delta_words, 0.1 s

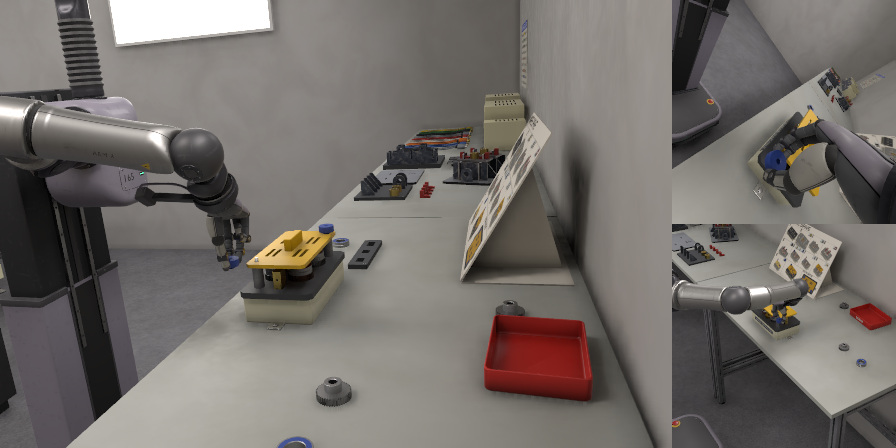R -186 261 825, -1 100 0, 17 0 99, 21, tips 12 21 104, 20 55 105, 5 55 105, -9 36 47. Base. Camera 380, -2 25 97, 100 8 0

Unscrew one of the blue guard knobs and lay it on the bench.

R left 8 down 20 near 9 cw 12 close 15t501510498i499495499m500495498r500500500 B500500500
